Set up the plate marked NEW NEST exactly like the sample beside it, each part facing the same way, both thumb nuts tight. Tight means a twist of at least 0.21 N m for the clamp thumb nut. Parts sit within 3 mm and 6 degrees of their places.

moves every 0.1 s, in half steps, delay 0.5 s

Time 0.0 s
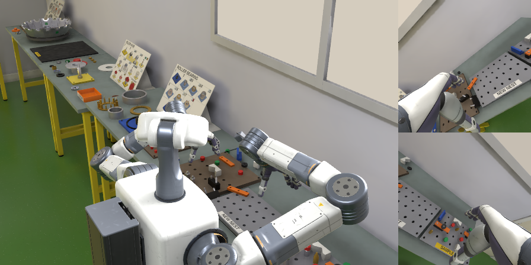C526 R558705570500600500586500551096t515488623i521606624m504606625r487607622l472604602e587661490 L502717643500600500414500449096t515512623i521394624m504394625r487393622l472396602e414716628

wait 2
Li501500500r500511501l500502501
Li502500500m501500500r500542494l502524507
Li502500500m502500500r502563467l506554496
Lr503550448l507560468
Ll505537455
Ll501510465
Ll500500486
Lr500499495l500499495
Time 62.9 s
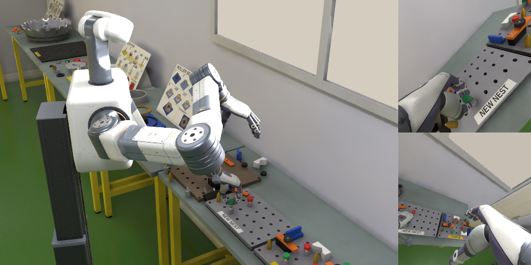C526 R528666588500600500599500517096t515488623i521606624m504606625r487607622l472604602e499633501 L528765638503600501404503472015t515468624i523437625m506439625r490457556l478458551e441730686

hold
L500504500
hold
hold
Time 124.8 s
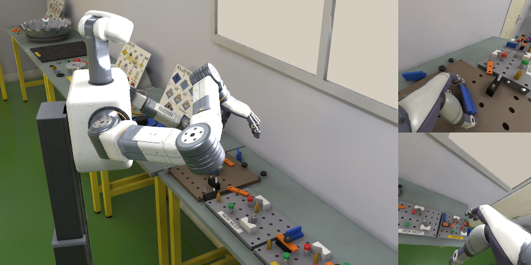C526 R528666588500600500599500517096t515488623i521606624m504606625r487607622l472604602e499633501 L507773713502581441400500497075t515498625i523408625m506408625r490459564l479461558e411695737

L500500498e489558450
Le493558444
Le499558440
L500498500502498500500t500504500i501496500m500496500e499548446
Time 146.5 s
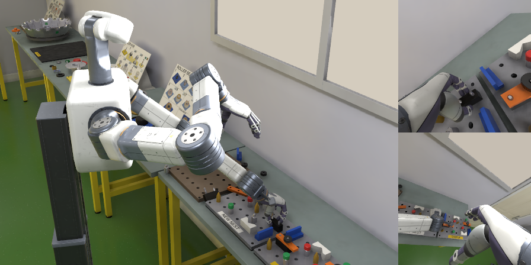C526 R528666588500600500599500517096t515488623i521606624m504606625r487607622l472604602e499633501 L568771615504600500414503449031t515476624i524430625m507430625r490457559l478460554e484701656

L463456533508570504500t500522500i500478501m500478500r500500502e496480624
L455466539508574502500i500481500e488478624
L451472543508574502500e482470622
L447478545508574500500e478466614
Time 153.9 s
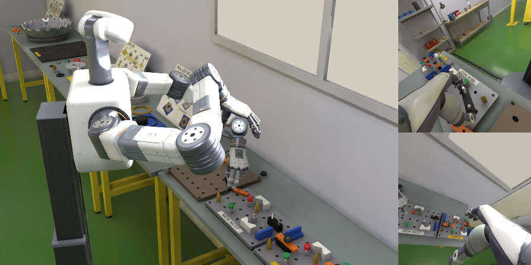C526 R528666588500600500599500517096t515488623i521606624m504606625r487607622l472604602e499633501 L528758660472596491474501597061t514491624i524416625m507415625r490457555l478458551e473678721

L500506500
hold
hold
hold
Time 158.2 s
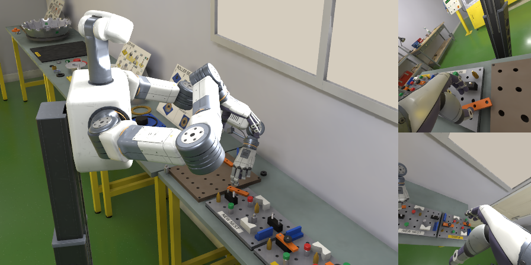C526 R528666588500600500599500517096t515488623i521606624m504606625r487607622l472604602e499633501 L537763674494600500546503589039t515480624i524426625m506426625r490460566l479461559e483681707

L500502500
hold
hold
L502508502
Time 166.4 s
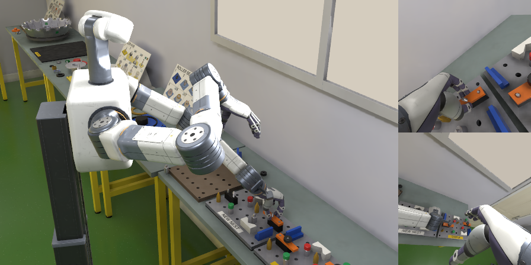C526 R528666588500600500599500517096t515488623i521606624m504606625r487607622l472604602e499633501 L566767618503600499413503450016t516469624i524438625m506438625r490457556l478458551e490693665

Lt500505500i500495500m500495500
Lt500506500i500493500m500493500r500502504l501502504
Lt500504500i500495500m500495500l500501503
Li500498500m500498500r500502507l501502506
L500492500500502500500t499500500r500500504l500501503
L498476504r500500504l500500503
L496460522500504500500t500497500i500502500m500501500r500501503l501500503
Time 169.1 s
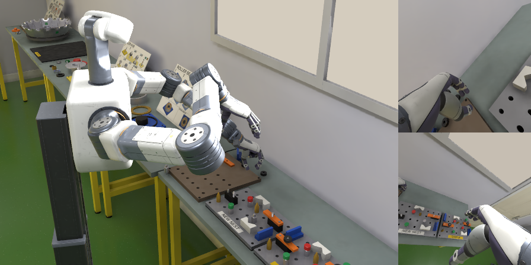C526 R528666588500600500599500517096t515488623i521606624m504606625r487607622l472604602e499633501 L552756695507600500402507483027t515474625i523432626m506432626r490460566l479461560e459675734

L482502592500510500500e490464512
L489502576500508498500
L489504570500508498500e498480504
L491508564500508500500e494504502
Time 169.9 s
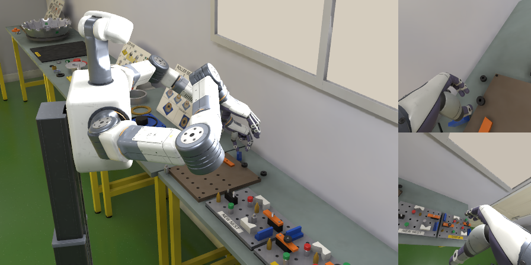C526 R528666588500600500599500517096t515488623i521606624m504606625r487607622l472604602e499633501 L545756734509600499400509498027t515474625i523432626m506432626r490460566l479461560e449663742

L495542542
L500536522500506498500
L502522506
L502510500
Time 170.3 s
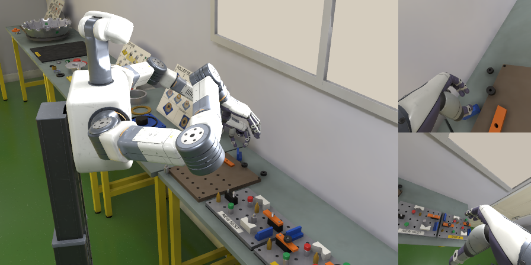C526 R528666588500600500599500517096t515488623i521606624m504606625r487607622l472604602e499633501 L543758746509600499400509503027t515474625i523432626m506432626r490460566l479461560e445671742

hold
L500500500
hold
hold
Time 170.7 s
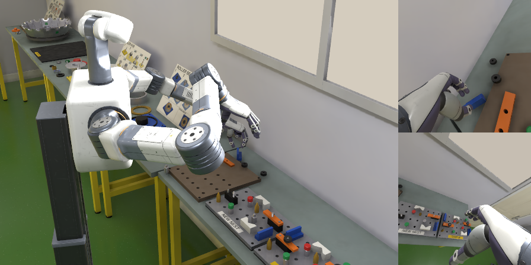C526 R528666588500600500599500517096t515488623i521606624m504606625r487607622l472604602e499633501 L542764753510599498401510507027t515474625i523432626m506432626r490460566l479461560e445678739

L500504500502498506500
L500506500504498512500
L502508500
L502510500t500498500i500502500m500502500
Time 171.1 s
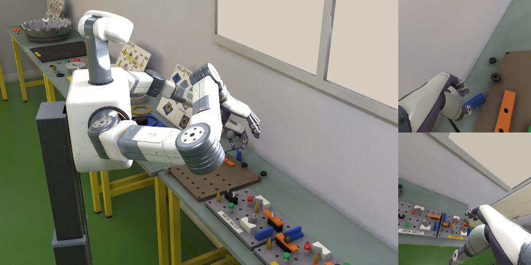C526 R528666588500600500599500517096t515488623i521606624m504606625r487607622l472604602e499633501 L542766753510599498401511508027t515474625i523432626m506432626r490460566l479461560e446680739

L500522500t501493499i500504499m500503499l500500499
L500530500t500494500i500506500m500505500l501500500
L500530500t500495500i500506500m500505500
L502520500t500496500i500505500m500505500
L502512500t500495500i500506500m500505500
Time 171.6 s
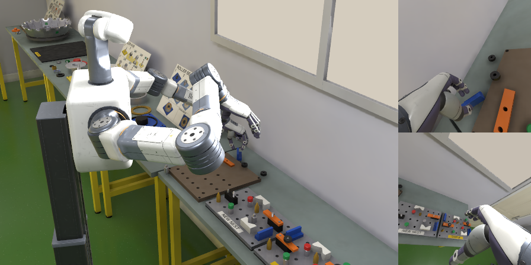C526 R528666588500600500599500517096t515488623i521606624m504606625r487607622l472604602e499633501 L542766753505600500400505507027t515474625i523432626m506432626r490460566l479461560e448679738

Lt500495500i500506500m500505500
Lt500497500i500506500m500505500
Lt500500499i500501499m500505500
Lt501494498i500504498m500501499
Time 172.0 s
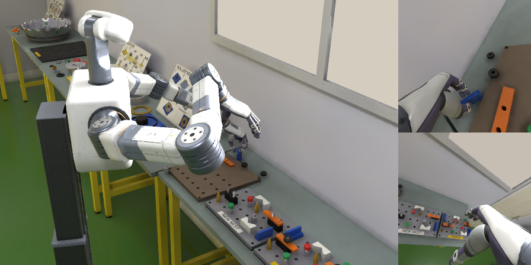C526 R528666588500600500599500517096t515488623i521606624m504606625r487607622l472604602e499633501 L542772753505600500400505507014t515467625i523439626m506438625r490460566l479461559e450683735

Lt501487496i499506498m500502498r500500498l500500498
Lt502482494i499508497m499504497r500500497
Li498509497m499506497r500500497l500500497
Lr500500497
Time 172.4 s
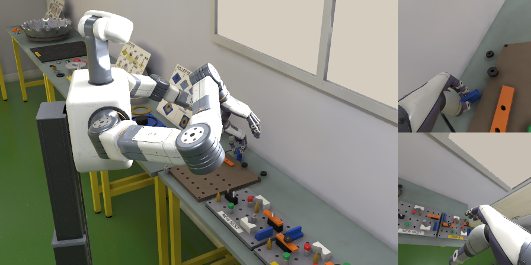C526 R528666588500600500599500517096t515488623i521606624m504606625r487607622l472604602e499633501 L542773753505600500400505507007t515465625i524443627m506443626r490460566l479461559e450684735

L500494500t502485495m500507497r500500497l501500498
L500484500r500500497l501499498
L500470490500506500500
L499456470500516500500r500500497l500500498
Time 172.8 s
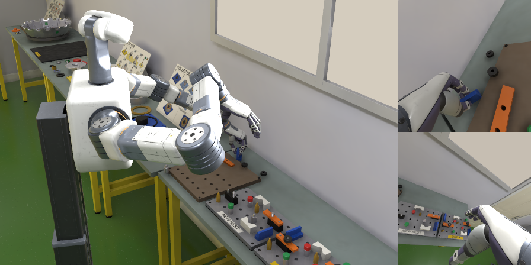C526 R528666588500600500599500517096t515488623i521606624m504606625r487607622l472604602e499633501 L542773753505600500400505507005t515463624i524444626m506443625r490460564l479461558e450684735

L497448440500526502500e486458524
L498454410500534502500r500499497l500500498e490460520
L498468390500538500500e496470512
L498480384500538500500
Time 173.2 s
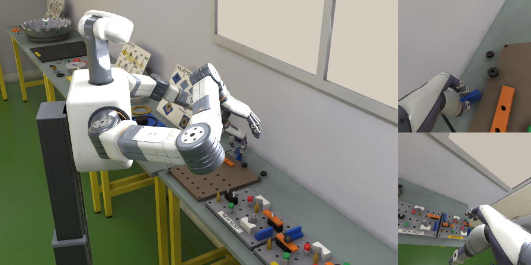C526 R528666588500600500599500517096t515488623i521606624m504606625r487607622l472604602e499633501 L543771753505600500400505507005t515464624i524444626m507443625r490460560l479460555e449682736

L498486380500538502500r499499499l500499499
L498488380498538502500
L496492380498540502500
L496492380500540500500r500498499l500499499e526500489
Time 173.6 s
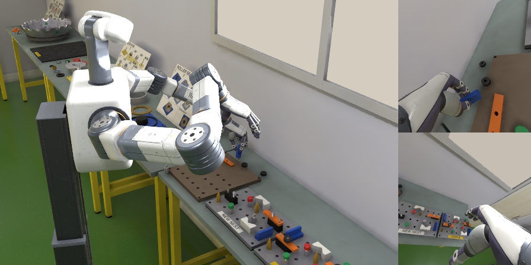C526 R527666588500600500599500517096t515488623i521606624m504606625r487607622l472604602e499633501 L542763741504600500403504525005t515464624i524444626m507443625r491460557l479460553e447675740

L496492380500538500500e532500485
L498492378500538500500e536502481
L496498378500540502500e540510475
L496502380500538502500e547514469
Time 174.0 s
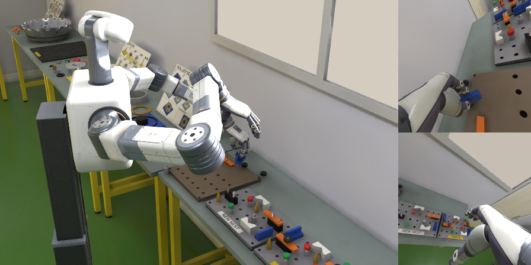C526 R528666588500600500599500517096t515488623i521606624m504606625r487607622l472604602e499633501 L542760718504600498413504548005t515464624i524444626m507443625r490459556l478459551e449674739

L498512392500536500500e545520465
L498524412498530500500e539524465
L499532442498522500500
L499530472500512500500
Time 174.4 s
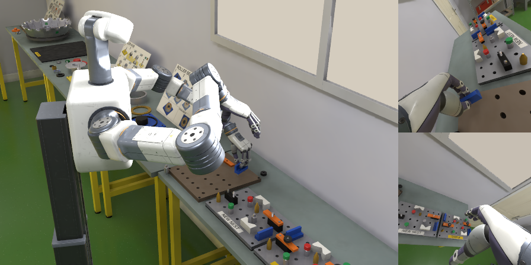C526 R528666588500600500599500517096t515488623i521606624m504606625r487607622l472604602e499633501 L541759695503600498428504569005t515464624i524444626m507443625r490457556l478458551e456675735

L500520492500506500500
L500510502
hold
hold
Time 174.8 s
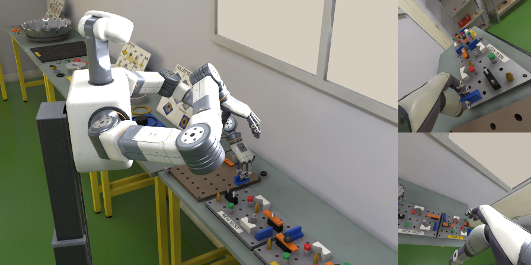C526 R528666588500600500599500517096t515488623i521606624m504606625r487607622l472604602e499633501 L541762675502600497445503584005t515464624i524444626m507443625r490457556l478458551e464679729

hold
L500502502496496502500
L500504504492494502500
L498506506
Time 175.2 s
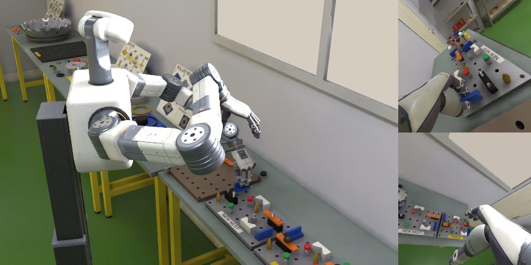C526 R528666588500600500599500517096t515488623i521606624m504606625r487607622l472604602e499633501 L541766674502600497449503586005t515464624i524444626m507443625r490457556l478458551e464681727

L498506504
L500508500t503485495i498509497
L500510498
L500512498
L500514500
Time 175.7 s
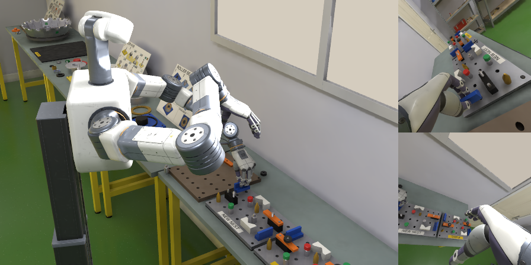C526 R528666588500600500599500517096t515488623i521606624m504606625r487607622l472604602e499633501 L541766674501600494447505584005t515464624i524444626m507443625r490457556l478458551e463683728

L500514500
L500512502
L500508500
hold
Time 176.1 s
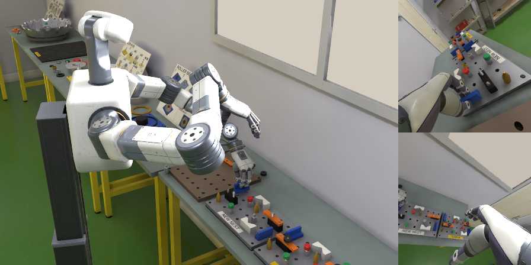C526 R528666588500600500599500517096t515488623i521606624m504606625r487607622l472604602e499633501 L541768674501600494446506584005t515464624i524444626m507443625r490457556l478458551e463684727

L500502500
hold
hold
Lt502492498i499505499m500503499
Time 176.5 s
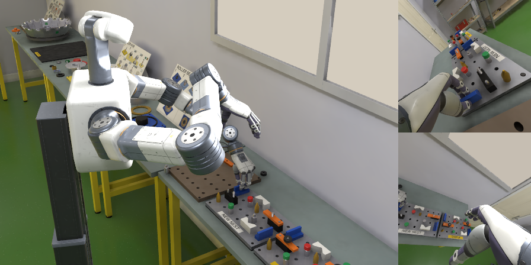C526 R528666588500600500599500517096t515488623i521606624m504606625r487607622l472604602e499633501 L541771674501600494446506584005t515464624i524444626m507443625r490457556l478458551e463686726

Lt500501500i500501500m500501500
Lt500502500i500498500m500498500
Lt500504500i500495500m500496500
Lt500506500i500491499m500492500r500501502l500501501
Lt500505500i499493499m500494500r500504503l501502505
L500498500t500502500i499497499m500498500r500502506l500501504
Lr500501504l501502504
L500490500r500500503l501501504
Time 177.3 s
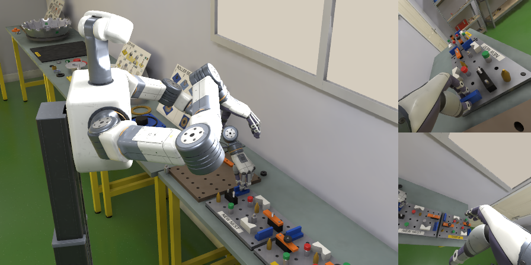C526 R528666588500600500599500517096t515488623i521606624m504606625r487607622l472604602e499633501 L541771674501600494446506584009t515466625i524443626m507442625r490457556l478458551e463686726

L500476502r500500502l501501504
L488458510500508500500t500506500i500494500m499494500r500500502
L466448521500522500500r500500502
L441450535500534500500r500500502l500500501
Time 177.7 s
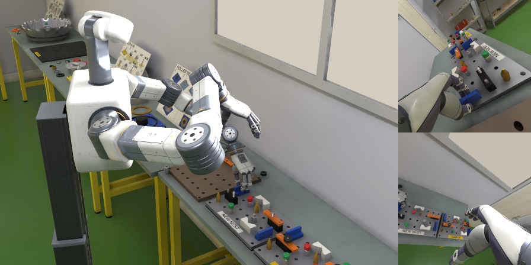C526 R528666588500600500599500517096t515488623i521606624m504606625r487607622l472604602e499633501 L541771674501600494446506584020t515471625i524436625m507436625r490460560l478460555e463686726

L423464545500540500500i500499500m500498500r500500502e453474541
L411480550500542502500r500500502e451478537
L409488552500542502500e447480535
L407494552500542502500e447484531
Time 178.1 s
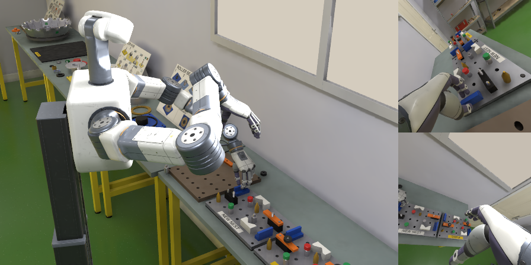C526 R528666588500600500599500517096t515488623i521606624m504606625r487607622l472604602e499633501 L539766675501600494449506586025t515473625i523433625m506433625r490460563l479461559e461682729

L407498552500542500500e445484529
L405500552500542500500e450484525
L407500552500542500500
L407500554500542500500
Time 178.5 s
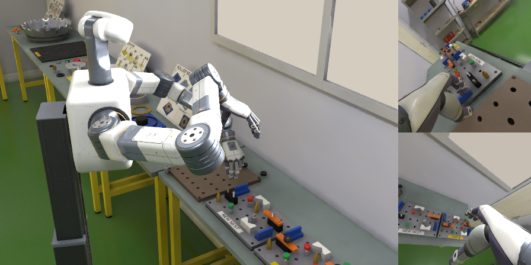C526 R527666588500600500599500517096t515488623i521606624m504606625r487607622l472604602e499633501 L525759683500600494473505596031t515476625i523430625m506430625r490460566l479461560e451678737

L407498554500542500500
L407500552500542500500
L407500552500542502500
L407500552502542502500
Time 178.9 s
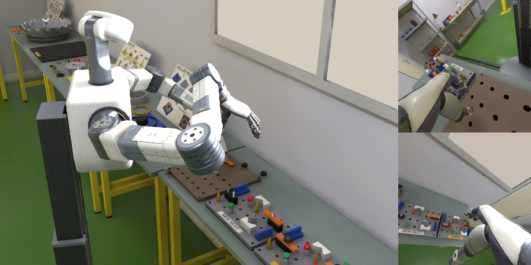C526 R528666588500600500599500517096t515488623i521606624m504606625r487607622l472604602e499633501 L507759693499600495500505600031t515476625i523430625m506430625r490460566l479461560e441674742

L407500552502542500500
L407504552500542500500
L407510552500542500500
L417520546500538500500
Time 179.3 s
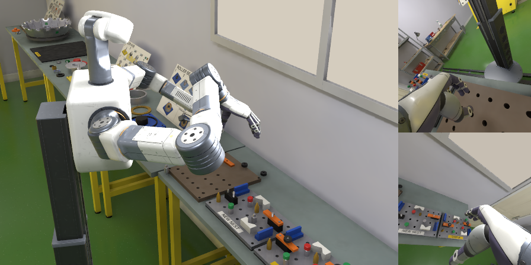C526 R528666588500600500599500517096t515488623i521606624m504606625r487607622l472604602e499633501 L491758702499600495524505597031t515476625i523430625m506430625r490460566l479461560e434672745

L433530535500534500500
L460532521500524502500
L480528512500514502500
L496520504e514504498
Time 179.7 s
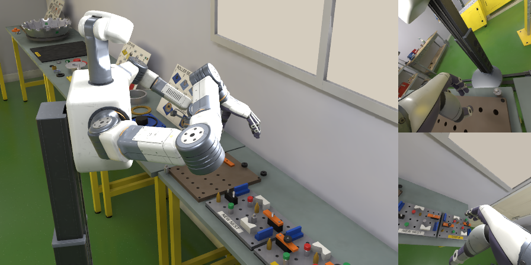C526 R528666588500600500599500517096t515488623i521606624m504606625r487607622l472604602e499633501 L471759714498600496553504585031t515476625i523430625m506430625r490460566l479461560e422666748

hold
L502504500
hold
hold
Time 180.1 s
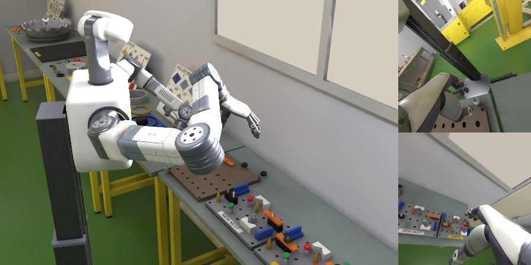C526 R527666588500600500599500517096t515488623i521606624m504606625r487607622l472604602e499633501 L460764720497600497569504573031t515476625i523430625m506430625r490460566l479461560e420667748

hold
L498516500502500498500
L498532500
L498542498
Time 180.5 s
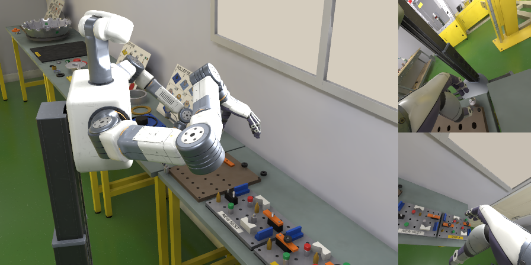C526 R528666588500600500599500517096t515488623i521606624m504606625r487607622l472604602e499633501 L459766720497600497570504572031t515476625i523430625m506430625r490460566l479461560e421667748

L498538498t500494500i500504500m500505500
L498530500
L498520500t500494500i500504500m500505500
L500512500t500495500i500504500m500505500
Li500504500
